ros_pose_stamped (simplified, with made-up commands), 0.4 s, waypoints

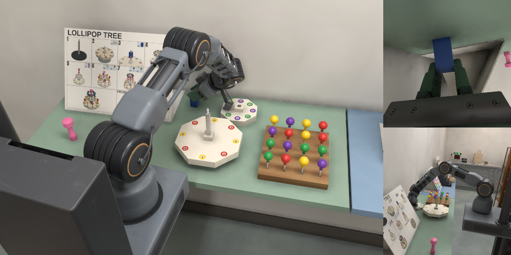R 607 38 54, 1 76 -65, -100 1 0, 25. Base. Camera -426 -391 894, 68 30 -67, 35 -94 -6
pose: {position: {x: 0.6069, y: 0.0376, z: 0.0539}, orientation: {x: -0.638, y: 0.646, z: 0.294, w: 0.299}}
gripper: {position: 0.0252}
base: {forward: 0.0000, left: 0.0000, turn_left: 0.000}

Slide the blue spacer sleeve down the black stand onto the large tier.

pose: {position: {x: 0.5544, y: 0.0085, z: 0.1418}, orientation: {x: -0.758, y: 0.503, z: 0.346, w: 0.231}}
gripper: {position: 0.0157}
